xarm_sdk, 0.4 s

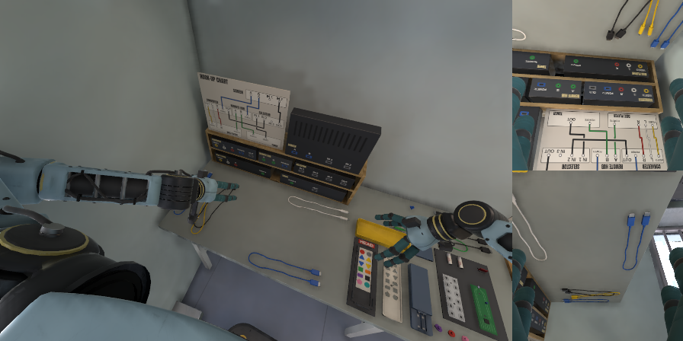R 510 -193 1035, -4 50 -87, -100 -8 0, 112, tips 19 -66 131, 19 66 131, -19 66 131, -19 -66 131. L 415 322 1103, 64 11 -76, -17 99 0, 112, tips 19 66 131, 19 -66 131, -19 -65 131, -19 66 131. Base. Head 26 49. Camera 115 35 1630, 60 29 -75, 43 -90 0
right.set_servo_cartesian([510.1, -192.8, 1034.5, -179.9, 30.0, -85.2])
right.set_gripper_position(850)
right.move_thumb(18.6, -65.9, 131.2)
right.move_index(18.6, 65.7, 131.2)
right.move_middle(-18.6, 65.7, 131.2)
right.move_ring(-18.6, -65.7, 131.2)
left.set_servo_cartesian([414.9, 321.6, 1102.9, -179.8, 40.3, -170.2])
left.set_gripper_position(850)
left.move_thumb(18.6, 66.1, 131.0)
left.move_index(18.6, -66.2, 130.9)
left.move_middle(-18.6, -65.4, 131.1)
left.move_ring(-18.6, 66.1, 130.9)
base.move(0.0, 0.0, 0.0)
head.move(25.7, 48.7)

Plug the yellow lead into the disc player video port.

right.set_servo_cartesian([516.1, -192.7, 1031.4, -180.3, 30.0, -85.5])
left.set_servo_cartesian([421.5, 321.5, 1100.3, -179.9, 40.1, -170.2])
left.move_thumb(18.6, 65.8, 131.2)
left.move_index(18.6, -65.5, 130.9)
left.move_middle(-18.6, -65.6, 131.2)
left.move_ring(-18.6, 65.8, 131.0)
base.move(70.0, -0.2, -0.7)
